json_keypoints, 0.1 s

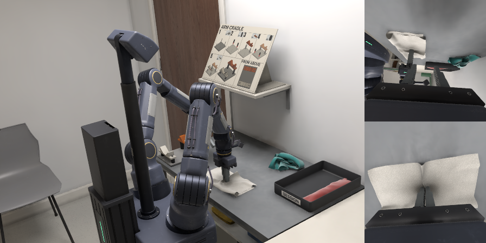R 383 44 14, 0 0 -100, 1 -100 0, 2. L 453 194 118, 0 -81 -59, 100 0 0, 44. Base. Camera -540 -1269 913, 46 82 -35, 85 -52 -11
{"right": {"points": [383.3, 44.3, 134.3, 383.1, 54.8, 14.2, 383.3, 32.7, 14.3]}, "left": {"points": [452.8, 290.5, 188.6, 485.1, 193.7, 117.8, 421.1, 193.5, 118.0]}, "base": [0.0, 0.0, 0.000]}

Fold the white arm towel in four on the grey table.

{"right": {"points": [382.8, 45.1, 136.7, 382.6, 54.5, 16.7, 382.8, 34.5, 16.8]}, "base": [0.1, -0.3, 0.000]}
